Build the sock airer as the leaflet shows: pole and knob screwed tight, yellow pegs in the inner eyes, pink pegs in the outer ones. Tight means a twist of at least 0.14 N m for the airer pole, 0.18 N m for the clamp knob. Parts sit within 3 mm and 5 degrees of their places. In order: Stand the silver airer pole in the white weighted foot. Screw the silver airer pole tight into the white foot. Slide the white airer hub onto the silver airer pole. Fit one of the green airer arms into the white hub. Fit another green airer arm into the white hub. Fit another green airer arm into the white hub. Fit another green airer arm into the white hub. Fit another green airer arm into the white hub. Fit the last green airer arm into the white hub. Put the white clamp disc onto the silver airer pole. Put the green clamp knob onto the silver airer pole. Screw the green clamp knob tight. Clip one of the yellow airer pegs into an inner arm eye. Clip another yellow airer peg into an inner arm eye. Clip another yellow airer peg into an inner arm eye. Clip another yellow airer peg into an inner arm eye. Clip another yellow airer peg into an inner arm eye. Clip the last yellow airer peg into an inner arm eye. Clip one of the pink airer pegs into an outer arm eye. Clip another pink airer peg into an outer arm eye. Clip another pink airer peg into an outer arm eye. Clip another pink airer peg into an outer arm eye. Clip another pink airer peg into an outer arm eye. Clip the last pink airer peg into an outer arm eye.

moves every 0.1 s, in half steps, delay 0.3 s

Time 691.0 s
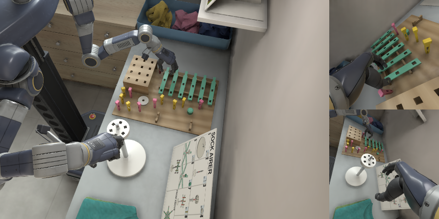C559 R457680318501600499571500571070t515504625i524589626m506589625r490540566l479539560e379672300 L508755462500600500403500526034t515477625i523429626m506428626r490460566l479461560e414736468

R491528478505520488500 L494522502
R490534472506524486500 L494526502
R487540468508528483500 L496526501
R485542469508528483500 L496528501
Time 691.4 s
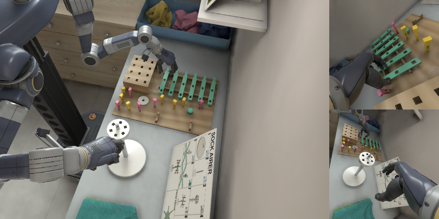C559 R457683316504600501575496566070t515504625i524589626m506589625r490540566l479539560e376676301 L508757462500600500403500525034t515477625i523429626m506428626r490460566l479461560e412736471

R483540470506528484500 L496530501
R477540471505528482500 L498528501
R469538474505528482500e472582562 L500526500
R457536475503528480500e489596576 L500522500
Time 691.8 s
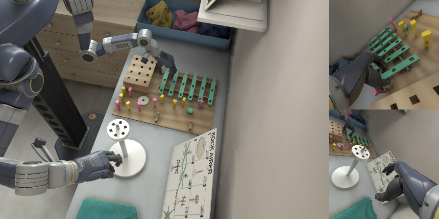C559 R455691309516599505586483549070t515504625i524589626m506589625r490540566l479539560e366689307 L507762463500600500403500525034t515477625i523429626m506428626r490460566l479461560e410736477

R445536476501528481500e501600589 L498516501
R430536483498528480500e515600602
R418536489498526480500e532594611 L500504500e502500506
R408536493496524478500
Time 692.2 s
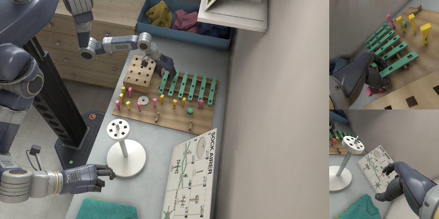C559 R449698303531595503591469529070t515504625i524589626m506589625r490540566l479539560e360707321 L507767462500600500403500525034t515477625i523429626m506428626r490460566l479461560e408735480

R407536496494522481500
R413534500495520483500
R423528501496518487500
R442518500497512490500
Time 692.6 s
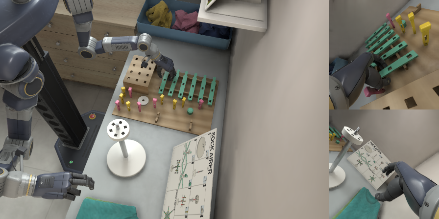C559 R432705299547588494588454511070t515504625i524589626m506589625r490540566l479539560e367727345 L507768462500600500403500525034t515477625i523429626m506428626r490460566l479461560e408735481

R460510499498506492500e522506510
R479506500
R494504502500500500500
hold
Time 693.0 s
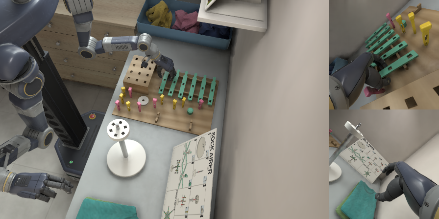C559 R416711298555582484583444500070t515504625i524589626m506589625r490540566l479539560e377734358 L507768462500600500403500525034t515477625i523429626m506428626r490460566l479461560e408735481

hold
hold
hold
R499502498
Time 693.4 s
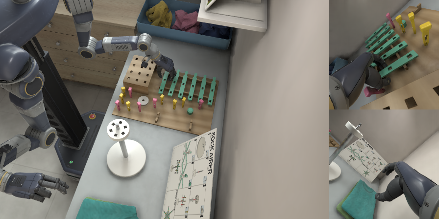C559 R414711298556581483582443500070t515504625i524589626m506589625r490540566l479539560e379734358 L507768462500600500403500525034t515477625i523429626m506428626r490460566l479461560e408735481

hold
hold
hold
L499500502t500494500i500506500m500506500
L499498502
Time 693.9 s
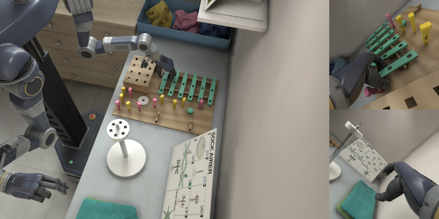C559 R414711298556581483582443500070t515504625i524589626m506589625r490540566l479539560e379734358 L507768462500600500403500525034t515477625i523429626m506428626r490460566l479461560e408735481

L500500500t500494500i500506500m500506500
Lt500495500i500506500m500506500
Lt500496500i500506500m500506500
Lt499500500i500502500m500503500
Lt500491497i499505498m500504498r500500499l500500499
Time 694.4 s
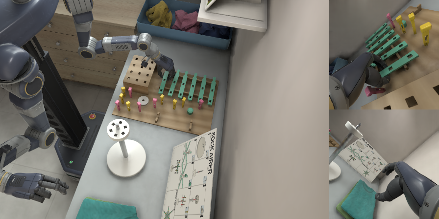C559 R414711298556581483582443500070t515504625i524589626m506589625r490540566l479539560e379734358 L507767462500600500403500525022t515472625i523434626m506434626r490460566l479461560e408735481

Lt501482494i499508497m500506496r500500497l500500497
Lt502476491i499511496m500509495l501500497
Lt503478492r500500497
Li498511496m499511496r500500497l501499497
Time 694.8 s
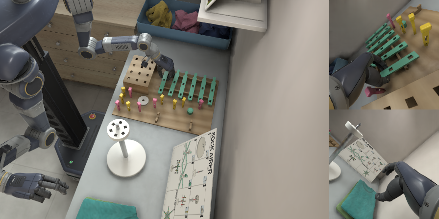C559 R414711298556581483582443500070t515504625i524589626m506589625r490540566l479539560e379734358 L507767462500600500403500525019t515471625i524438626m506437626r490460566l479461560e408735481

Lt503479493
L498500501r500500497
L499488502r500500497l500500498
L501472502
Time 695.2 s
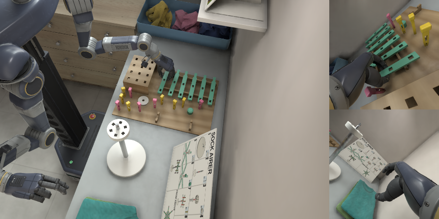C559 R414711298556581483582443500070t515504625i524589626m506589625r490540566l479539560e379734358 L507767462500600500403500525017t515469624i524438626m507437625r490460562l479461556e408735481

L502452499
L501434496r500499498l500499498
L498418492
L496406493
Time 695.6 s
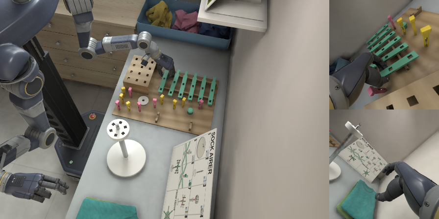C559 R414711298556581483582443500070t515504625i524589626m506589625r490540566l479539560e379734358 L507764462500600500403500525017t515469624i524438625m506438625r490460559l479460553e409736479

L492402488r500499499l500499499e560480399
L488402481
L484408467
L483412457r499498499
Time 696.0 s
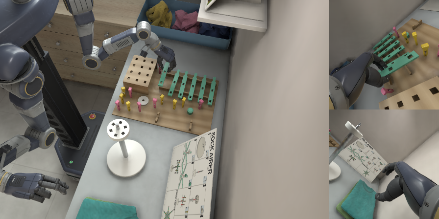C559 R414711298556581483582443500070t515504625i524589626m506589625r490540566l479539560e379734358 L507746461500600499403500525017t515469624i524438625m506438625r490459557l479459551e417735462

L482416451
L482416447
L480416445e544450435
L480418445e536440429
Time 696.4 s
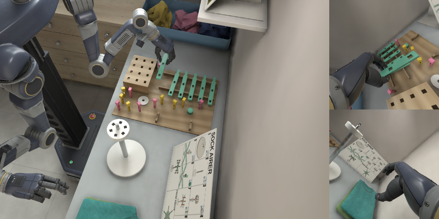C559 R414711298556581483582443500070t515504625i524589626m506589625r490540566l479539560e379734358 L504725454500600500403500525017t515469624i524438625m506438625r490458556l478458551e429729445

L482420447e521428421
L484422444501500502500e502418414
L479432435e485426425
L476444424500500500500e466444441
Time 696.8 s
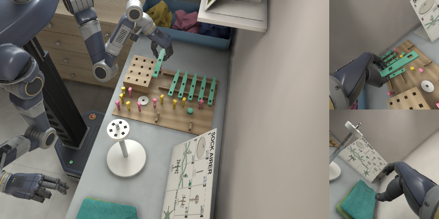C559 R414711298556581483582443500070t515504625i524589626m506589625r490540566l479539560e379734358 L500706442500600500403500525017t515469624i524438625m506438625r490457556l478458551e438718431

L473462416500498500500e439456449
L471480408e414460454
L470490405499498498500e404464463
L470490405499498498500
